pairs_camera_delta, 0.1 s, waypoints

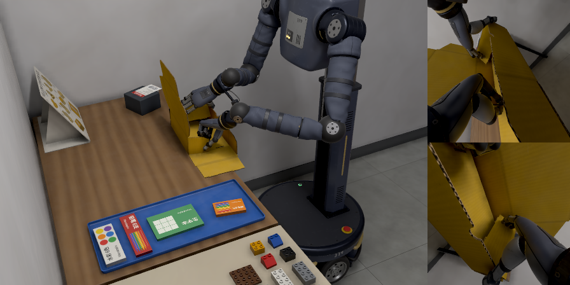R -69 -125 1900, -25 43 87, -88 27 -39, 96, tips 13 -24 117, 21 116 118, 4 118 119, -12 117 116, -28 114 95. L -34 12 1733, -43 85 31, 50 51 -70, 0, tips 8 -32 121, 19 -40 121, 6 -45 62, -11 -43 56, -22 -42 51. Base. Camera 1733, -5 -85 -52

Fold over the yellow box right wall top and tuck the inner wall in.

R: position x=-3 y=+4 z=+2 rotation rx=+0.1 ry=+0.7 rz=-0.6 thumb thumb_x=+5 thumb_y=+2 thumb_z=+1 index index_x=+0 index_y=+1 index_z=+0 middle middle_x=+1 middle_y=-5 middle_z=+2 ring ring_x=+0 ring_y=+0 ring_z=+0 little little_x=+0 little_y=+0 little_z=+0 | L: position x=+0 y=+12 z=+8 rotation rx=+0.3 ry=+0.8 rz=-0.8 thumb thumb_x=+11 thumb_y=-31 thumb_z=-13 index index_x=+6 index_y=+27 index_z=-20 middle middle_x=+0 middle_y=+0 middle_z=+0 ring ring_x=+1 ring_y=+1 ring_z=+0 little little_x=+0 little_y=+0 little_z=+0
